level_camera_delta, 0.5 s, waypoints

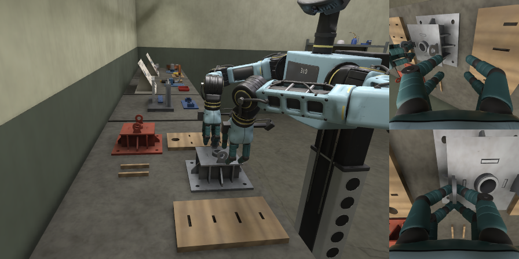R 74 384 900, 0 100 -1, 13 -1 -99, 0, tips 19 -8 130, 19 7 130, -19 5 130, -19 -5 130. L 122 318 668, -5 90 43, 12 44 -89, 40, tips 19 28 131, 19 -28 131, -19 -28 131, -19 28 132. Base. Camera 498, 1 35 94, 100 -3 0

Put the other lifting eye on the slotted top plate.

R499502497t500519490i500469478m500471480r500529479 L500500500500500500499i500500500m500500500r500500500 B500500500
